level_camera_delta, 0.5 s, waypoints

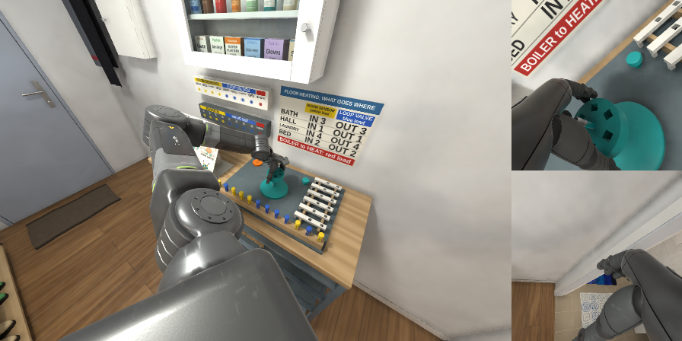R 573 28 -12, -1 100 0, 90 1 43, 96, tips 15 -12 123, 21 106 124, 4 106 125, -13 107 122, -28 104 102. L 92 531 591, 0 100 0, -64 0 -77, 96, tips 15 12 123, 23 -106 124, 6 -106 125, -10 -40 66, -21 -39 60. Base. Head 65 40. Camera 637, 0 65 76, 100 0 0

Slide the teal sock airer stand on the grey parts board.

R500500500 L499500500500500500481t500487501i500517501m500514500r500500500l500500500 B500500500
